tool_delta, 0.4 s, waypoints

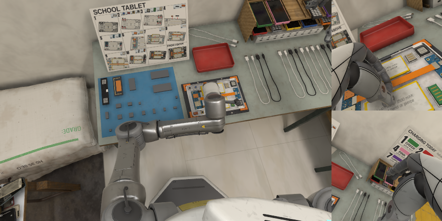R 430 490 460, 0 100 0, -6 0 100, 104, tips 9 -10 133, 25 112 135, 7 113 135, -11 113 131. L 220 936 432, 26 96 9, 19 4 -98, 0, tips 18 -41 122, 19 -61 123, 7 -47 80, -11 -44 71. Base. Camera 956, -1 93 36, 100 1 0

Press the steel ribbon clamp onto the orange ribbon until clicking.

R500501500 L501499496500500500508t498509501i498492501m500500501r500500500 B500500500
